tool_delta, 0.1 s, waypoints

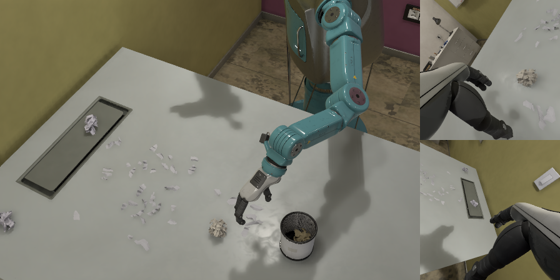R -34 933 1423, 0 100 0, -97 0 -26, 96, tips 15 -12 123, 21 106 124, 4 106 125. L 50 1202 785, 4 100 -5, 78 0 62, 85, tips 15 3 125, 21 -97 126, 4 -97 125. Camera 1344, -4 76 65, 100 6 0

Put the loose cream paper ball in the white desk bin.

R500500500 L562461521500505483499t500499500i500501500m500500500
